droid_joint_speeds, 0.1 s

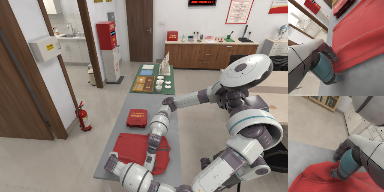R joints 86 16 -83 99 -126 59 -166, 604 226 24, -2 -4 -100, 37 93 -5, 45, tips 21 25 154, 30 90 155, 6 91 154. L joints 75 33 -44 69 80 -60 -64, 892 197 24, 26 -1 -97, -27 96 -9, 47, tips 21 -24 153, 30 -92 155, 5 -92 154. Torso joints 452. Base. Camera 544 809 1075, 13 -82 -55, -99 -14 -2

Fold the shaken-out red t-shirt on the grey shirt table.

[-0.01, 0.02, -0.01, 0.01, -0.01, -0.01, 0.00, 0.63, 0.000, 0.000, 0.000, 0.000, 0.000, 0.000, 0.000, 0.000, 0.000, 0.00, 0.00, 0.00, 0.01, 0.00, 0.00, 0.00, 0.61, 0.000, 0.000, 0.000, 0.000, 0.000, 0.000, 0.000, 0.000, 0.000, 0.000, 0.000, 0.000, 0.00]
